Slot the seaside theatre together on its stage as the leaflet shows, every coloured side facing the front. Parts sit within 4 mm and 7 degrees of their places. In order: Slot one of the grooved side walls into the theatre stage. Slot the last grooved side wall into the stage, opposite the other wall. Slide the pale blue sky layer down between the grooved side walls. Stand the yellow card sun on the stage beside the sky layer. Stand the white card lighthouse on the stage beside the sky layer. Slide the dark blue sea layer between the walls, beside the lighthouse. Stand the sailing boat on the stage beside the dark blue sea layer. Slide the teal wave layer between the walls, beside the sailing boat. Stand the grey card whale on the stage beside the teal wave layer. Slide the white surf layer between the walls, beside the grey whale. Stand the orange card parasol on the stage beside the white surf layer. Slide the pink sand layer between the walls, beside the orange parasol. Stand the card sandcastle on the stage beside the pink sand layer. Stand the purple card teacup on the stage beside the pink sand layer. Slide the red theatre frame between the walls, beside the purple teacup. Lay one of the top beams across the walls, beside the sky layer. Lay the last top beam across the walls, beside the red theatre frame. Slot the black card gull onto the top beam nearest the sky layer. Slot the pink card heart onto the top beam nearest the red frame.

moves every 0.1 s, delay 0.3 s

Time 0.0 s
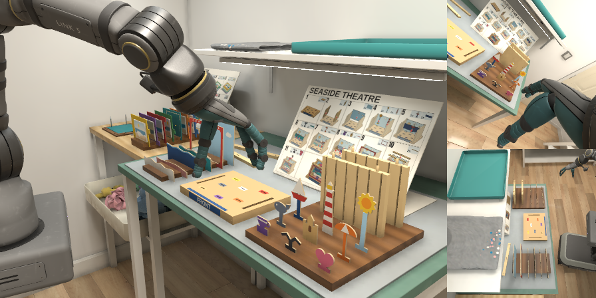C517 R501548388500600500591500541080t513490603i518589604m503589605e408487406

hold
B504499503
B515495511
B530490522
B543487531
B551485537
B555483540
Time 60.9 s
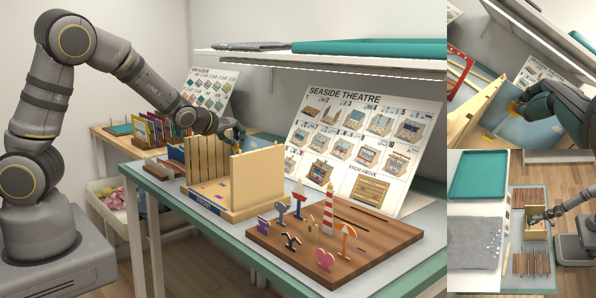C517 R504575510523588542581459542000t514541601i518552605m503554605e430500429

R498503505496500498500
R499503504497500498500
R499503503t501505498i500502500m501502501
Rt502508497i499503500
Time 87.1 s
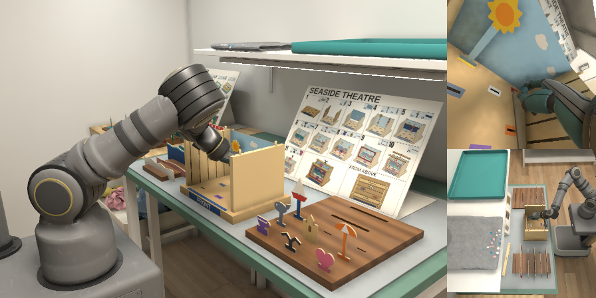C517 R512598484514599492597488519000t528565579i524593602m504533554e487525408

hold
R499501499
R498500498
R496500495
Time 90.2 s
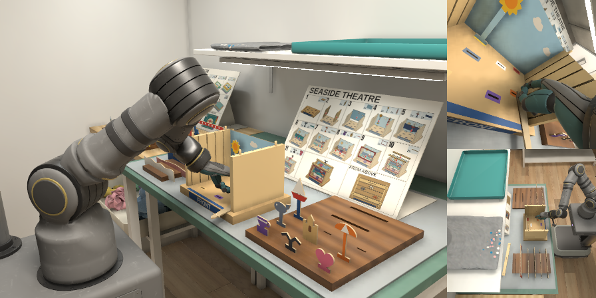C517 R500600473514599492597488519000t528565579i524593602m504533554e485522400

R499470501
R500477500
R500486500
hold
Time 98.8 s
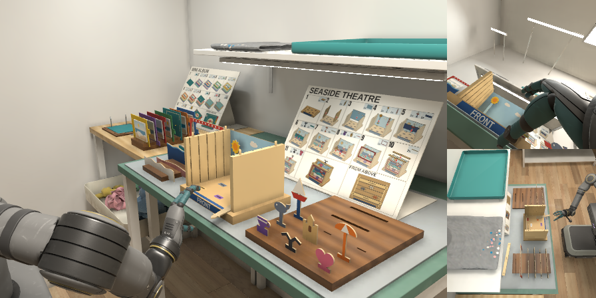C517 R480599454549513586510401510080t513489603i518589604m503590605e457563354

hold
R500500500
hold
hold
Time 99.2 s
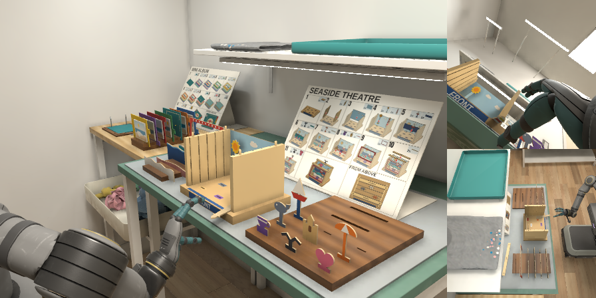C517 R484600445566505575504400504080t513489603i518589604m503590605e456569352

hold
R501500501t500504501i500491501m500495500
R502500502t500510501i500485501m500490500
R503500503t500511501i500485501m500488500
R503499504t500513500i500486500m500488500
R504499505t500512500i500487500m500488500
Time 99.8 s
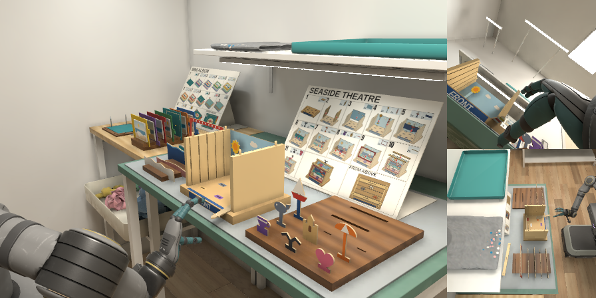C517 R484600446566505575503400504080t513491604i518584605m503587605e456569353

R505500506t500512500i500487500m500488500
R506500506t500513500i500495500m500488500
R506500506t500511500i500495500m500489500
R505500505t500503500m500499500
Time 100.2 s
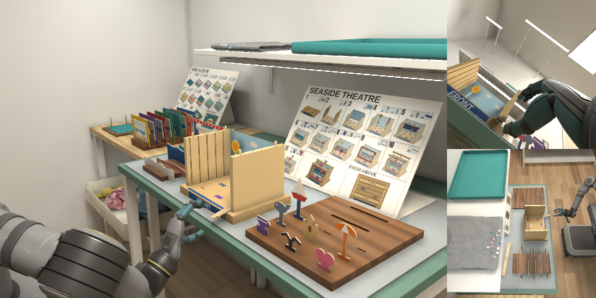C517 R485600447566505575503400504049t513507604i518566605m503572605e457569353

R504500505t501514497i499487497m500496498
R503500504t500502500i500499500m500497500
Rt500507499i500497500m500496500
Rt501516495i500491497m500492498
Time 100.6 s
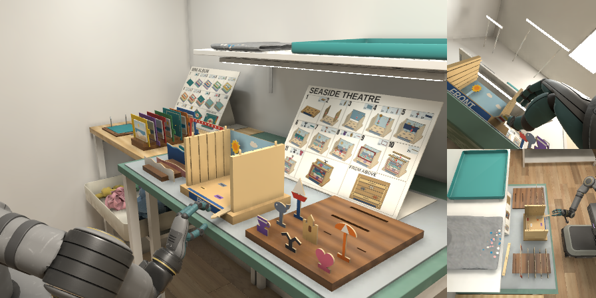C517 R487600449566505575503400504031t513517605i518559605m503562605e457570355

Rt500501500i500501500m500499500
Rt500493501i500506501
Rt499489503
hold
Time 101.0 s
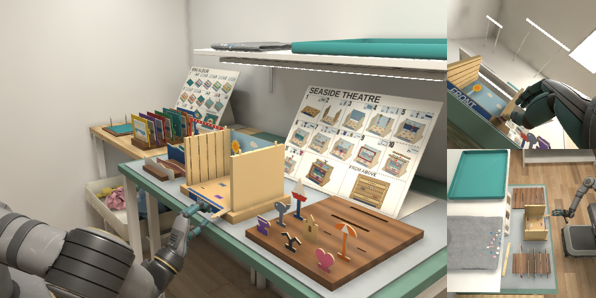C517 R487600450566505575503400504010t513530602i518550603m503556604e457570356

hold
R501500500499500501500m500501500
R501501501497500503500
R502502501496500503500
R502501502
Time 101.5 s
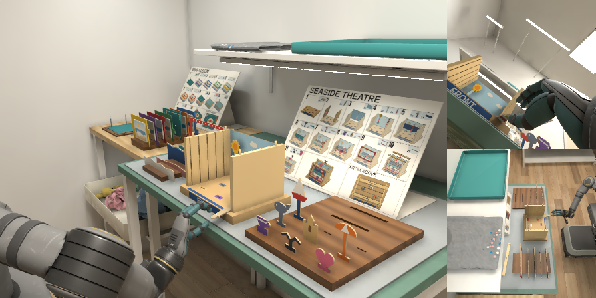C517 R487600450566505575503400504025t513520604i518558605m503558605e457570356

R503501503
R504500504
R504500505
R504500505
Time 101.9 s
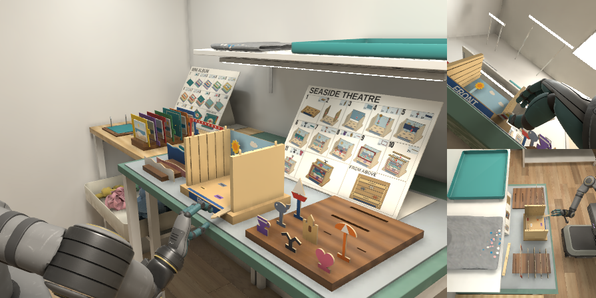C517 R488601450566510575506400507026t512520605i518559605m503559605e457568355

R505500505
R505500505
R505499505
R504499506
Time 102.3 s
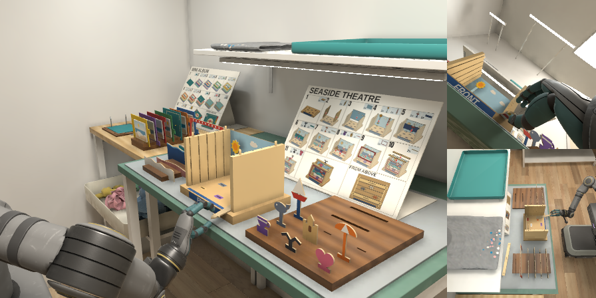C517 R489601452566510575506400508026t512520605i518559605m503559605e458569356

R505499506
R505500506
R505500505500500501500
R504500504
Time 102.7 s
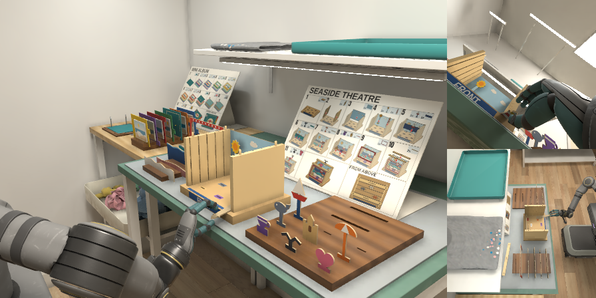C517 R491601453566510575506400507026t512520605i518559605m503559605e458569358

R503500503
R502500502
hold
hold
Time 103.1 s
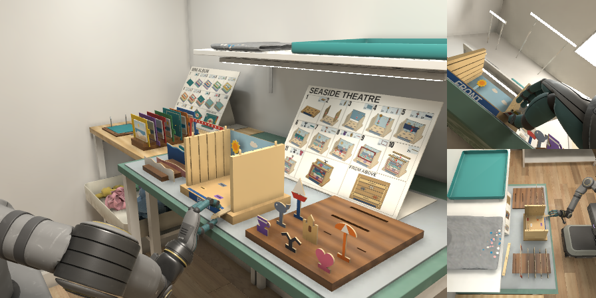C517 R492601455566510575507401507026t512520605i518559605m503559605e459569359

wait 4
R499498499
R499497499
R499497499
hold
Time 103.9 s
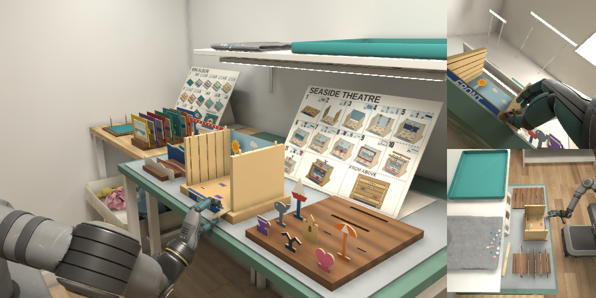C517 R493601456566510575507401507026t512520605i518559605m503559605e459570360

hold
hold
Rt502514499i500492500m500490500
Rt502518498
Ri500492500m500491500
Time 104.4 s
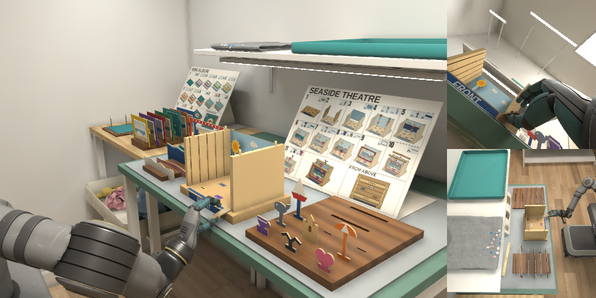C517 R492600456566510575507401507026t512520605i518559605m503559605e459569359

Rt501508499i500493500
hold
Rt500503500i500494500
Rt500505499i500493499m500498500
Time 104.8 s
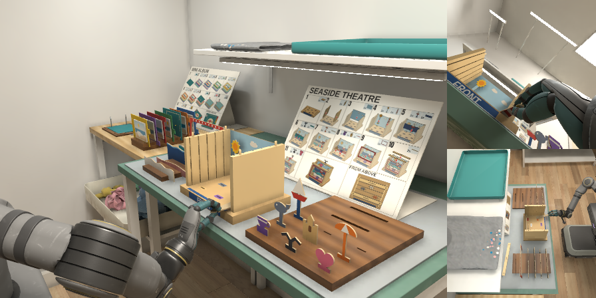C517 R492600456566510575507401507001t514536603i518551605m503549605e459569359

Rt500507497i499492498m500497499
Rt500509496i499492497m500496499
Rt500511494i499495498m501496498
Rt500513493i499499499
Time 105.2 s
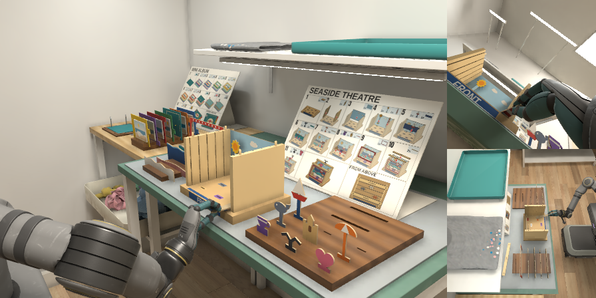C517 R492600456566510575507401507000t514535604i518547606m503549606e459569359

hold
hold
R500495500
R499491501t498499502i501496499m499500500
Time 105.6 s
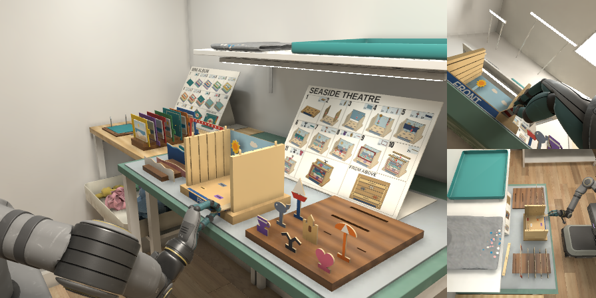C517 R492600456566510575507401507000t514537602i517549606m504548605e459569359

R499486501t497499502m498499499
R499483502t497499502
R500482503498500501500t498502500
R500482504496501503500t500505498m500498499e498486492
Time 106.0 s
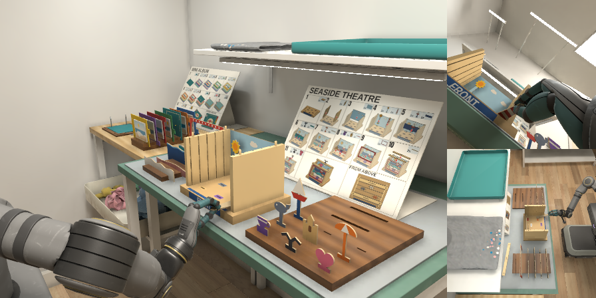C517 R492599456566510575507401507000t513537603i517550606m504549606e459568359

R500483506493502506500t501508496i500497499m501498499
R500484507491502508500
R500484509489502510500
R501483510488503511500t501503498m501499500
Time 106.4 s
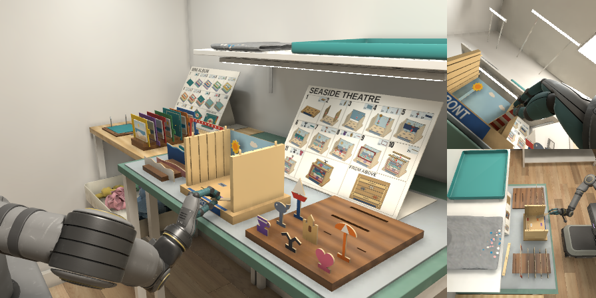C517 R492593457566514574509401510000t511536604i518548606m502548605e458564357

R501482510488503512500t501504498m502498501
R500482511487503512500t502506498
R500482511487503513500t502508497i500497499m501496500
R501483511487503513500t503509497m500496498
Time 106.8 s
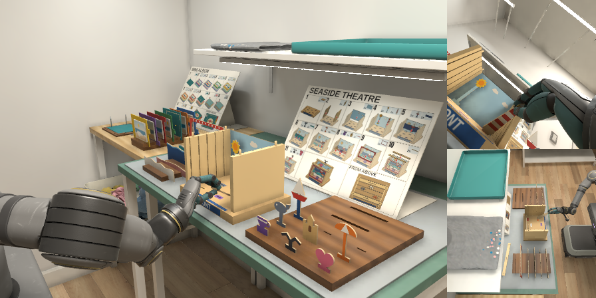C517 R492588460566531569522405522000t512536603i518548606m503549605e457556355

R501484511487503513500t503510496m499495496
R501485511487504513500
R501486512488504513500
R502486512488504514500
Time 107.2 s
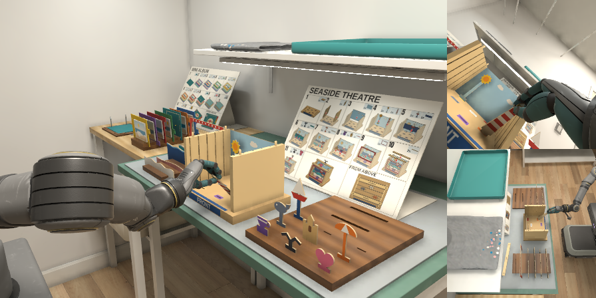C517 R493582463562551560537414535000t513537603i519549606m505548606e456544355

R502487512488504514500e485466517
R503487512488504514500e483467519
R502488512488504513500e482469521
R503488512489504513500e481470523
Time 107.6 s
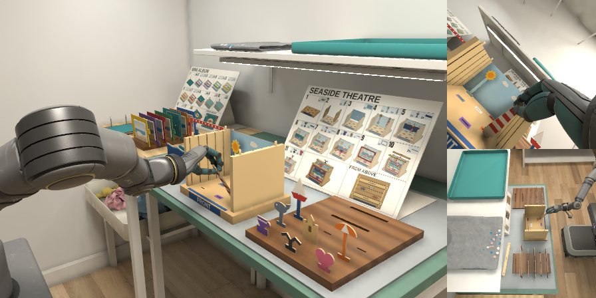C517 R493578467555568548551427545000t514538603i519550606m504548605e452531360

R503490511490504513500e482473523
R504492510491503512500e484478522
R505493509491503511500e487484520
R504494508493502509500e490488518
